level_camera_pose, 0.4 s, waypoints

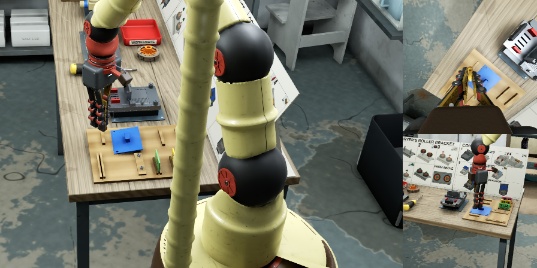R -161 1032 1414, 0 100 0, 59 0 81, 9. Base. Camera 1113, 6 60 80, 100 -10 0
R460758603500600500559500581009 B500500500

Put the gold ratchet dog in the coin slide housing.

R460752608500600500513500599000
